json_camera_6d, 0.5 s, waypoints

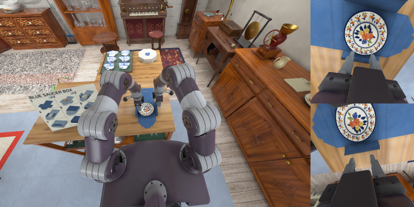R 26 -8 837, 0 55 83, -8 -83 55, 47. L -131 25 866, 0 56 83, 8 83 -55, 47. Base. Camera 799, 0 -55 -83
{"right": {"position": [0.026, -0.008, 0.837], "rotation": [-0.997, 0.064, -0.042, -0.077, -0.831, 0.550], "gripper": 0.047}, "left": {"position": [-0.131, 0.025, 0.866], "rotation": [0.997, -0.064, 0.046, 0.078, 0.829, -0.554], "gripper": 0.047}, "base": [0.000, 0.000, 0.000]}

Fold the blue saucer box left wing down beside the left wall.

{"right": {"position": [0.026, -0.008, 0.837], "rotation": [-0.997, 0.063, -0.043, -0.076, -0.829, 0.554], "gripper": 0.047}, "left": {"position": [-0.158, 0.034, 0.875], "rotation": [0.997, -0.068, 0.046, 0.082, 0.831, -0.550], "gripper": 0.047}, "base": [0.000, 0.000, 0.000]}
